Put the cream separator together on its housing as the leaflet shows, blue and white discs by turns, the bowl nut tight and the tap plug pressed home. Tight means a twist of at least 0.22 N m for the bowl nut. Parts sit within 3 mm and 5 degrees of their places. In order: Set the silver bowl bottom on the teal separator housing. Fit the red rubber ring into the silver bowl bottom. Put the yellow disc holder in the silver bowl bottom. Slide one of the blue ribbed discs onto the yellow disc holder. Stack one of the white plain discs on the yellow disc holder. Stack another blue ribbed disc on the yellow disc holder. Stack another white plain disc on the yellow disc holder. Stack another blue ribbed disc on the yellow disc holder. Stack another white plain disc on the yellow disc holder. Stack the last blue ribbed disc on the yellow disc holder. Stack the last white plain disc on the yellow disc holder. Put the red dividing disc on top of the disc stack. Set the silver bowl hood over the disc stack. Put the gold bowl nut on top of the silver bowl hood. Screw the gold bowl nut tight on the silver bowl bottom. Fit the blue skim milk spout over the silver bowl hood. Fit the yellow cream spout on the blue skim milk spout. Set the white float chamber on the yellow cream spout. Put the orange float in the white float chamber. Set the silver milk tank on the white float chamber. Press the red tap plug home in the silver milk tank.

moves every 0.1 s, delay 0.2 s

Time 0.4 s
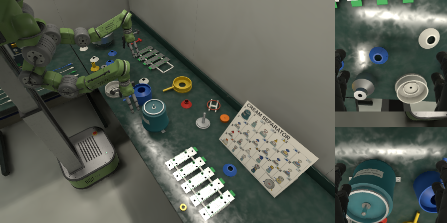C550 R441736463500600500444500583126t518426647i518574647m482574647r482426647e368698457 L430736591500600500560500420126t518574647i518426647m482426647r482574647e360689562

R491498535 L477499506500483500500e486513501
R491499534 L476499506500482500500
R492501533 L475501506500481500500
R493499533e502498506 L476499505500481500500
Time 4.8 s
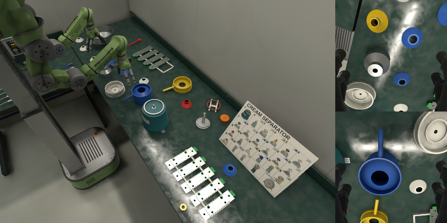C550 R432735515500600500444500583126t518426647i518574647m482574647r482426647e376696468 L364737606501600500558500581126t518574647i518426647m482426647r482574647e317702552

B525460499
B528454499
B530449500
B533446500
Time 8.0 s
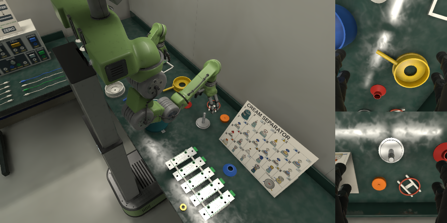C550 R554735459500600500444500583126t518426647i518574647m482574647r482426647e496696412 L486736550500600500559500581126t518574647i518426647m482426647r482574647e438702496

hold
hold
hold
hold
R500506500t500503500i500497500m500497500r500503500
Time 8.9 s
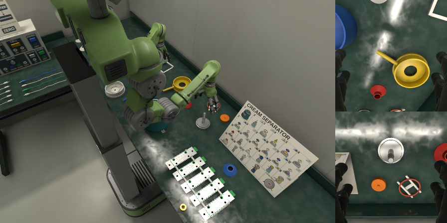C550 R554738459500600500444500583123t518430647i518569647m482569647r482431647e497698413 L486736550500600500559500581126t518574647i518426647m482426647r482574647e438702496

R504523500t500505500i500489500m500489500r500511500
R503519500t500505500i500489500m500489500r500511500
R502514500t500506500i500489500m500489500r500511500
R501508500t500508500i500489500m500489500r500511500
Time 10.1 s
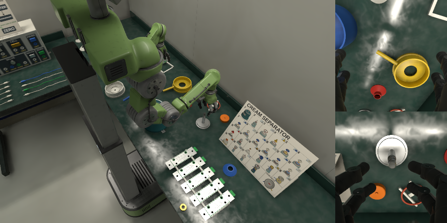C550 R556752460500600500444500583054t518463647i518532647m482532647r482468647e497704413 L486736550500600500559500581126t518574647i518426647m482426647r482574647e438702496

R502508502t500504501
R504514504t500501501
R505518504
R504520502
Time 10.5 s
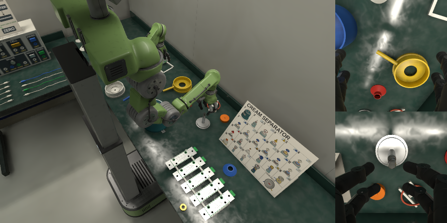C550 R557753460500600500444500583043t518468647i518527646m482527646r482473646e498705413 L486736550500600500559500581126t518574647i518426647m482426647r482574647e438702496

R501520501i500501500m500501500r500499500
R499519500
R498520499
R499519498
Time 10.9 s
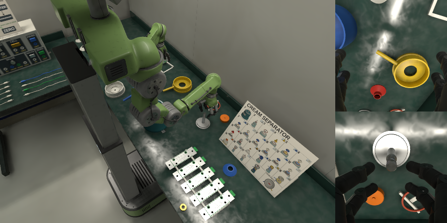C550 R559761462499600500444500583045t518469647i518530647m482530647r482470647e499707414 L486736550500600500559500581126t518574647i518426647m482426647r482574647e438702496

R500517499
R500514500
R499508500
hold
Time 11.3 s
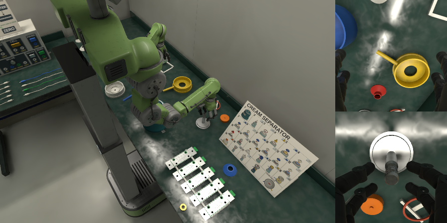C550 R558769462499600500444500583045t518469647i518530647m482530647r482470647e498709414 L486736550500600500559500581126t518574647i518426647m482426647r482574647e438702496

hold
hold
Rt500505500i500496500m500496500r500504500
R499500498t500506500i500495500m500495500r500505500
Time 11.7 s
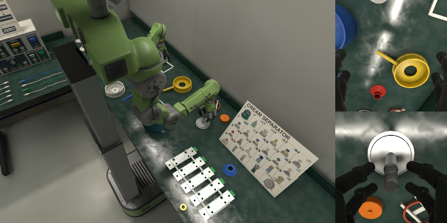C550 R558772462500600500444500583045t518469647i518530647m482530647r482470647e498710414 L486736550500600500559500581126t518574647i518426647m482426647r482574647e438702496

Rt500506500i500495500m500495500r500505500
Rt500506500i500495500m500495500r500505500
Rt500506500i500495500m500495500r500505500
Rt500506500i500495500m500495500r500505500
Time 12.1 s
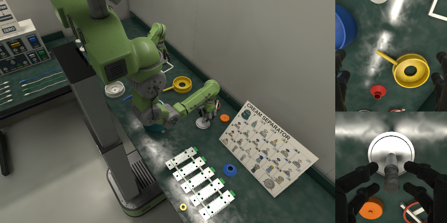C550 R558772462500600500444500583035t518475647i518526647m482526647r482474647e498710414 L486736550500600500559500581126t518574647i518426647m482426647r482574647e438702496

Rt500506500i500495500m500495500r500505500
Rt500506500i500495500m500495500r500505500
Rt500506500i500495500m500495500r500505500
Rt500501500i500495500m500495500r500505500
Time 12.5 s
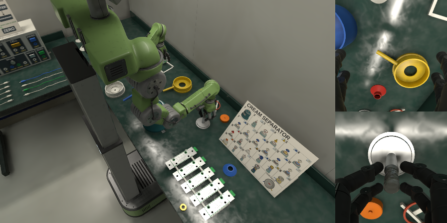C550 R558772462500600500444500583022t518483647i518520647m482520647r482480647e498710414 L486736550500600500559500581126t518574647i518426647m482426647r482574647e438702496

Ri500499500m500494500r500506500
Rm500494500r500506500
R499498500m500494500r500506500
R499490500m500494499r500506499
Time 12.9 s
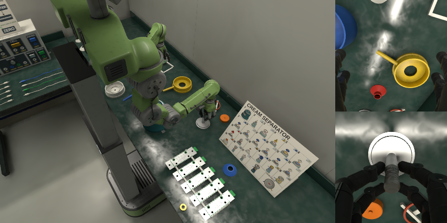C550 R558772462500600500444500583017t518485647i518517647m482514647r482486647e498710413 L486736550500600500559500581126t518574647i518426647m482426647r482574647e438702496

R500481500m500494499r500506499
R499475500t500506497i500492497m500494497r500506497
R497473499t500517493i500477490m500481490r500519490
R493471499t500525487i500466481m500469479r500531479
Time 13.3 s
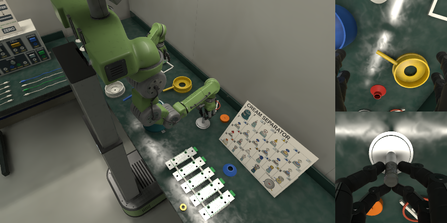C550 R558768462500600500443500582017t518484647i518517647m482507646r482493646e498709414 L486736550500600500559500581126t518574647i518426647m482426647r482574647e438702496

R489470500500500500500t500527485i500463477m500466476r500534476
R480470501
R472470502500500500500
R468471503
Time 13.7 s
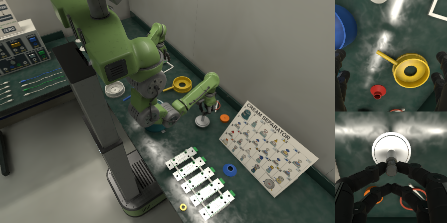C550 R556757462500600501444500583009t518489646i518513646m482505645r482495645e497707413 L486736550500600500559500581126t518574647i518426647m482426647r482574647e438702496

R467472504
R467474504
R467476503
R467477503
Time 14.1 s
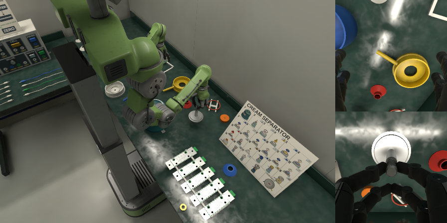C550 R544745463501600501444500583009t518489646i518513646m482505645r482495645e491704410 L486736550500600500559500581126t518574647i518426647m482426647r482574647e438702496

R467476502
R465478502
R463480502
R462484502
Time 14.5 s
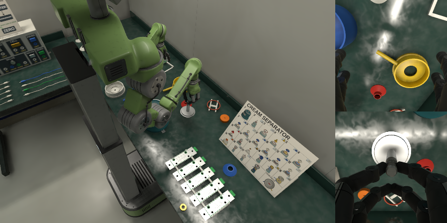C550 R530735464501600501444500583009t518489646i518513646m482505645r482495645e486699406 L486736550500600500559500581126t518574647i518426647m482426647r482574647e438702496

R463488503
R464493503
R464496503
R464498502
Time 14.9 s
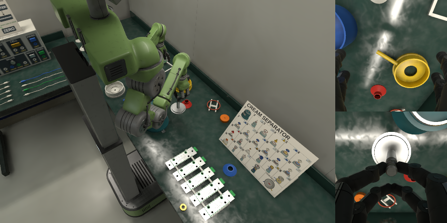C550 R515729465501600501444500583009t518489646i518513646m482505645r482495645e481695402 L486736550500600500559500581126t518574647i518426647m482426647r482574647e438702497

R464500501
R462502501
R460505501
R461506502
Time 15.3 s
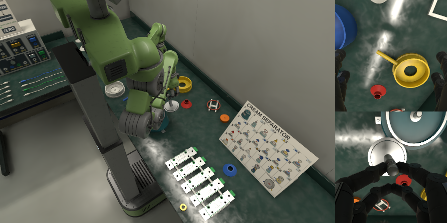C550 R501727467501600501444500583008t518489645i518513646m482505645r482495645e480693398 L486736550500600500559500581126t518574647i518426647m482426647r482574647e438702497

R464505503t500522489i500462476
R470500503
R477498501
R486498499
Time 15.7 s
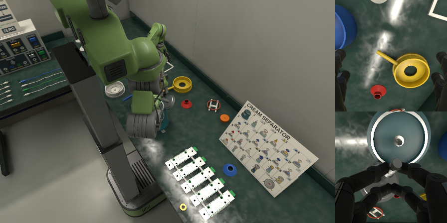C550 R486728467501600500444501583004t518492644i518513646m482505645r482495645e480694396 L486736550500600500559500581126t518574647i518426647m482426647r482574647e438702497

hold
hold
hold
R503499500
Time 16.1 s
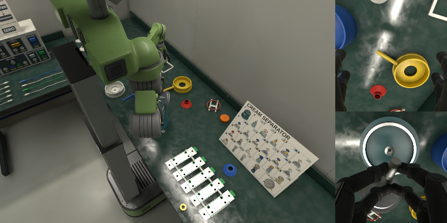C550 R480728468501600501444500583004t518492644i518512646m482505645r482496644e480693396 L486736550500600500559500581126t518574647i518426647m482426647r482574647e438702496

R506497501500500501500
R508496501
R508496501500500501500
R507496501
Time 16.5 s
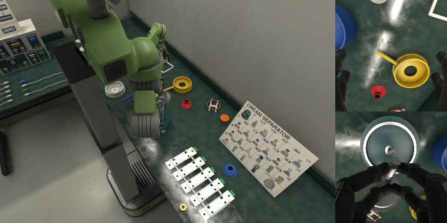C550 R481727468500600501444500583004t518492644i518512646m482505645r482496644e480692396 L486736550500600500559500581126t518574647i518426647m482426647r482574647e438702497

R507497501
R507497501
R508497501
R508498501
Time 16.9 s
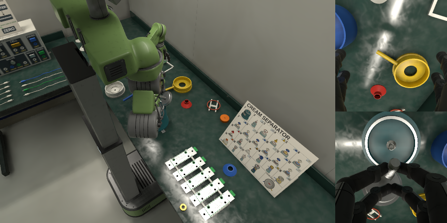C550 R484725469499600500444499583004t518492645i518511646m482505645r482496644e480691398 L486736550500600500559500581126t518574647i518426647m482426647r482574647e438702497

R508498501
R508498501
R507498502
R504499501
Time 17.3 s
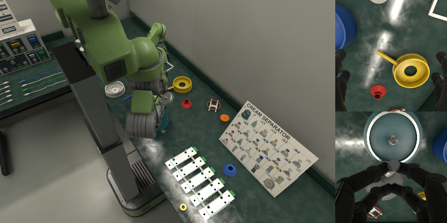C550 R487724470499600500444499583004t518491645i518511645m482505645r482496644e480689399 L486736550500600500559500581126t518574647i518426647m482426647r482574647e438702497

hold
R500500499
hold
hold
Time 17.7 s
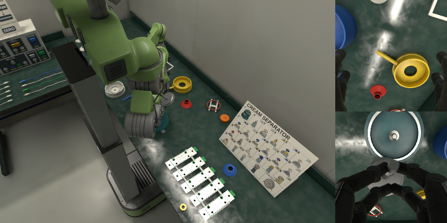C550 R489724471499600500444499583004t519491645i518511645m482505645r482496644e480689400 L486736550500600500559500581126t518574647i518426647m482426647r482574647e438702497

R504500501
R508499502500501499500
R510499502
R510500502
R509500502
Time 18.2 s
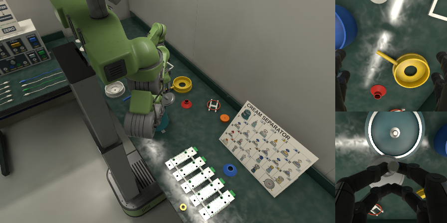C550 R492723471499600500444500583004t519491645i518511645m482505645r482496644e480688400 L486736550500600500559500581126t518574647i518426647m482426647r482574647e438702497

R509501501
R509501501
R509501502
R508501502
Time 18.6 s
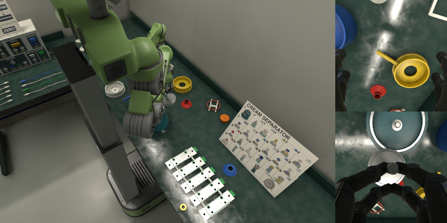C550 R496723472499600500444500583004t519491645i518510645m482505645r482496644e481688402 L486736550500600500559500581126t518574647i518426647m482426647r482574647e438702497

R508502502
R509502502t500523487i500467479
R508502501
R508503501
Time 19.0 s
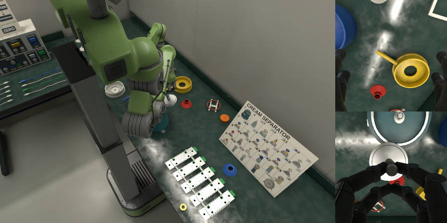C550 R500724474499600500444500583004t519490645i518510644m482505645r482496644e481688404 L486736550500600500559500581126t518574647i518426647m482426647r482574647e438702497

R509503501
R508504501
R507503501
R504502501
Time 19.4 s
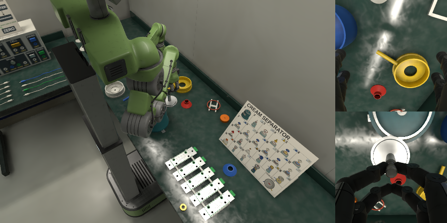C550 R503725475499600500444500583004t519490645i518510644m482505645r482496644e482689406 L486736550500600500559500581126t518574647i518426647m482426647r482574647e438702497

hold
R499499499
hold
hold
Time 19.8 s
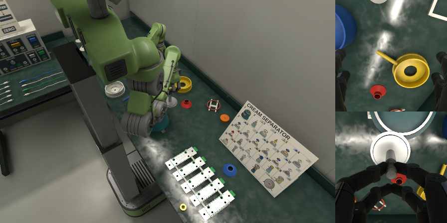C550 R505726475499600500444500583004t519490645i518510645m482505645r482496644e482690407 L486736550500600500559500581126t518574647i518426647m482426647r482574647e438702497

R500499499500500499500
hold
Re499494497
R499494499 L499494499
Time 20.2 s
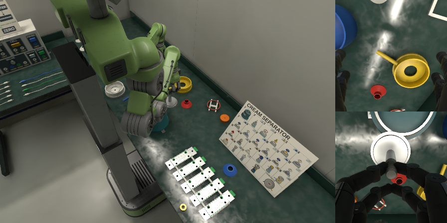C550 R505726475500600500444500583004t519490645i518510645m482505645r482496644e482690407 L486736550500600500559500581126t518574647i518426647m482426647r482574647e438702496

R499487499e499485499 L499487499e500488500
R499482499e500483500 L499483499e500484500
R499483499e500484500 L500483499e501485501
hold
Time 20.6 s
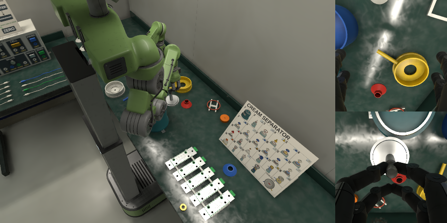C550 R505723475500600500444500583004t519491645i518510645m482505645r482496644e482686406 L486733550500600500559500581126t518574647i518426647m482426647r482574647e438700496

hold
hold
hold
hold
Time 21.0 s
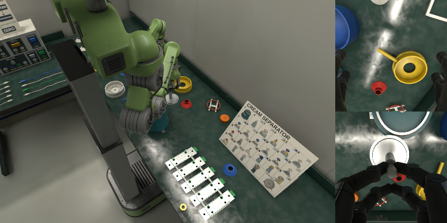C550 R505720475500600500444500583004t519491645i518510645m482505645r482496644e482683406 L486730550500600500559500581126t518574647i518426647m482426647r482574647e438696497

R494498497
R488498495
R485499494
R484499494
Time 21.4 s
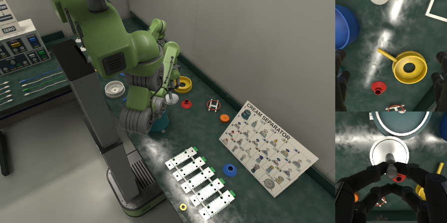C550 R504720475500600500444500583004t519491645i518510645m482505645r482496644e482683406 L486730550500600500559500581126t518574647i518426647m482426647r482574647e438696497

R484499494 L499499499
R483499494
R484500495
R484500495
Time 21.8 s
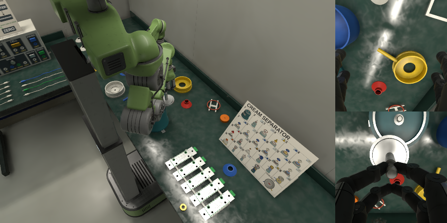C550 R497720473500600500444500583004t519491645i518510645m482505645r482496644e481683402 L486730550500600500559500581126t518574647i518426647m482426647r482574647e438696497

R484499494
R484499494
R484500494500499501500
R484500494
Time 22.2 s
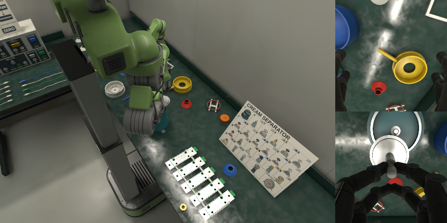C550 R491720471500600500444500583004t519491645i518510645m482505645r482496644e480684399 L486730550500600500559500581126t518574647i518426647m482426647r482574647e438696497

R484499494
R484499495500500500500
R485499495t499523486i501468479
R487499495
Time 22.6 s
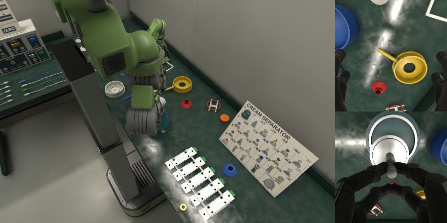C550 R484720469500600500444500583004t519491645i518510645m482505645r482496644e480684397 L486730550500600500559500581126t518574647i518426647m482426647r482574647e438696497

R492499496
hold
hold
hold
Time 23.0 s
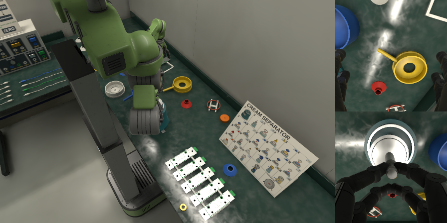C550 R480720467500600500444500583004t518491645i518510645m482505645r482496644e480685395 L486730550500600500559500581126t518574647i518426647m482426647r482574647e438696497

hold
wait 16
R499499499501500501500
hold
R499499498500500502500
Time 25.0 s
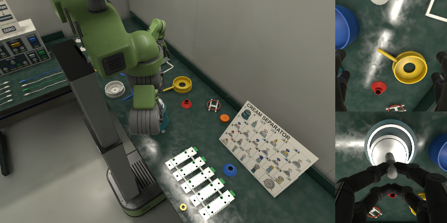C550 R480720467500600500444500583004t518491645i518510645m482505645r482496644e480685395 L486730550500600500559500581126t518574647i518426647m482426647r482574647e438696497

R499500498500500502500
R499501498501500502500
R499501498501500502500
R499500498501500502500
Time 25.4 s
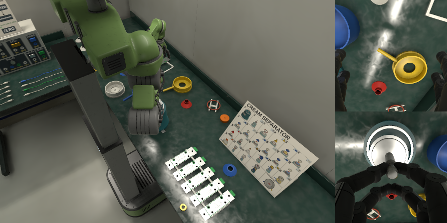C550 R480721467497600501444497583003t518491645i518510645m482505645r482496644e480686395 L486730550500600500559500581126t518574647i518426647m482426647r482574647e438696497

R499500498500500502500
R499499498501500502500
R499499498501500502500
hold
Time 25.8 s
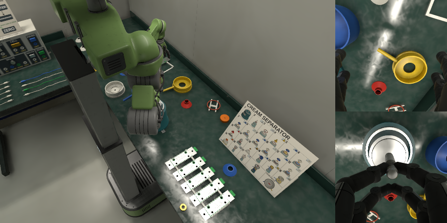C550 R480721467494600502444495583003t518491645i518510645m482505645r482496644e480687394 L486730550500600500559500581126t518574647i518426647m482426647r482574647e438696497

hold
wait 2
R499500499
R498500499
R498501500
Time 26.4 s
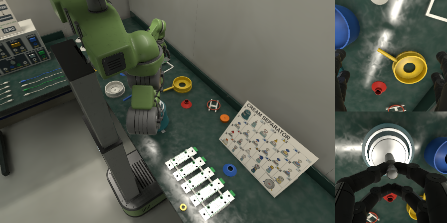C550 R480721467493600503444494582003t518491645i518510645m482505645r482496644e480687394 L486730550500600500559500581126t518574647i518426647m482426647r482574647e438696497

R499501500
R499502499
R499502498e500499498
R499503498
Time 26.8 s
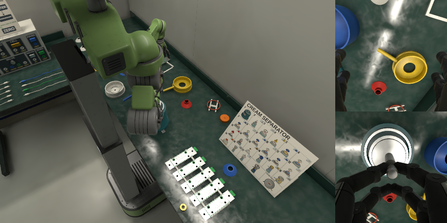C550 R480722467493600503444494582003t518491645i518510645m482505645r482496644e480688394 L486730550500600500559500581126t518574647i518426647m482426647r482574647e438696497

R500502499
R500502499e500498499
R499502499
hold
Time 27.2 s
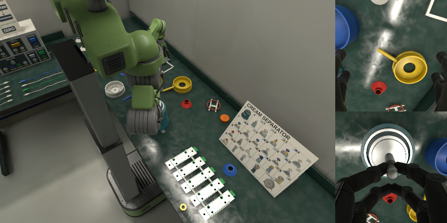C550 R480723467493600503444494582003t518491645i518510645m482505645r482496644e480689393 L486730550500600500559500581126t518574647i518426647m482426647r482574647e438696497

hold
hold
R500501499
R500502499t501523487i499468480
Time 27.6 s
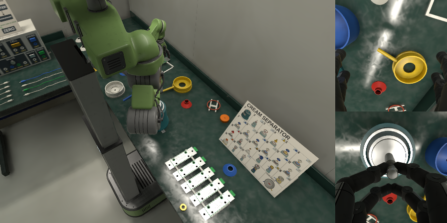C550 R480724467493600503444494582003t518491645i518510645m482505645r482496644e480688393 L486730550500600500559500581126t518574647i518426647m482426647r482574647e438696497

R500503498
R500502499
R500503499
R499503499
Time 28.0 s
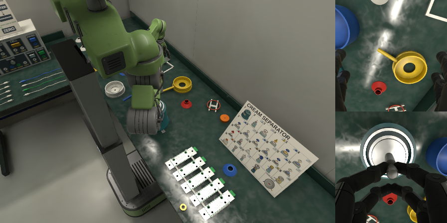C550 R480726467493600503444494582003t519491645i518510645m482505645r482496644e479689393 L486730550500600500559500581126t518574647i518426647m482426647r482574647e438696497

R499503498
R499502498
R500502499
R500502499
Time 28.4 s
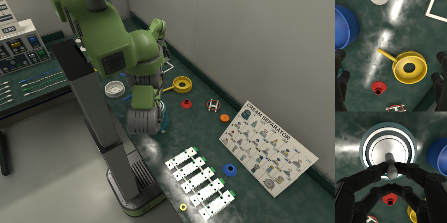C550 R480727467493600503444494582003t519491645i518510645m482505645r482496644e479690393 L486730550500600500559500581126t518574647i518426647m482426647r482574647e438696497

R499501499
R499501499
R499501499
R500501499
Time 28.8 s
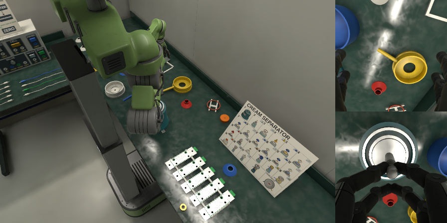C550 R480728467493600503444494582003t519491645i518510645m482505645r482496644e479691392 L486730550500600500559500581126t518574647i518426647m482426647r482574647e438696497

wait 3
R499502499t499517491i499477488m500475485r500525486
Rt499501501i500491498m500491497r500508497
Rt500469508i500521506m500529508r500470508
Rt500447505i500548506m500555505r500445505
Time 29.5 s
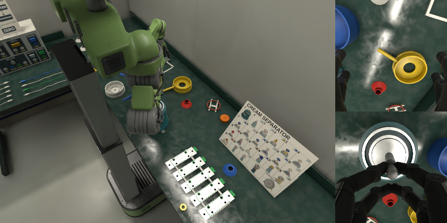C550 R480729467493600503444493582003t519491645i518510645m482505645r482495645e479691392 L486730550500600500559500581126t518574647i518426647m482426647r482574647e438696497

Rt500445499i500552503m500557502r500444502
Rt500468495i500538497m500537496r500463496
Rt500484495i500524494m500524494r500476494
hold
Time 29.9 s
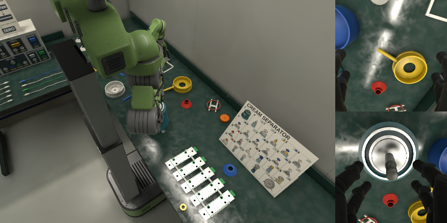C550 R480729467493600503444494582092t519442651i518550652m482550652r482450652e479692392 L486730550500600500559500581126t518574647i518426647m482426647r482574647e438696497

Rt500496499r500492498
Rt500497499
Rt500501500i500499500m500499500r500501500
R505499502t500508500i500495500m500493500r500507500
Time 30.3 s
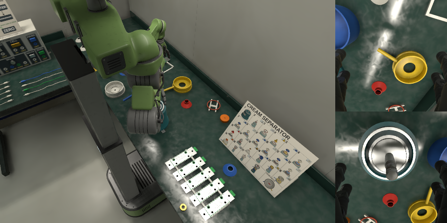C550 R480729467493600503444494582126t519426647i518573647m482573647r482426647e479692392 L486730550500600500559500581126t518574647i518426647m482426647r482574647e438696497

R512498506499499498500t500512500i500495500m500489500r500511500
R521498511499498497500t500505500i500495500m500496500r500504500
R528498514499497496500t500502500i500495500m500496500r500503500
R533499517499496496500i500496500r500502500
